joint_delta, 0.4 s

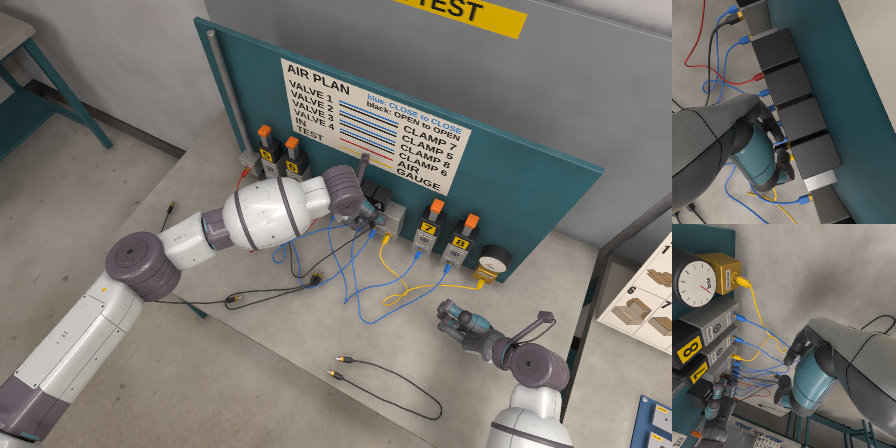R joints 86 57 -46 79 116 -77 113, 827 -329 978, 20 98 -4, 0 -4 -100, 8, tips 24 38 133, 26 79 136, 9 54 93. L joints 115 8 -78 53 74 -83 145, 975 -93 932, 26 -66 -71, 3 -73 68, 8, tips 24 -38 133, 26 -79 135, 9 -54 92. Torso joints 381. Base. Camera 467 -288 1949, 40 25 -88, 48 -87 -3

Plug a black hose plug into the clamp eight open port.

R500500500501500500500501t500499500i500500500m500500499 L503528506549501484519501t500500500i500500500m500500500 B500500500
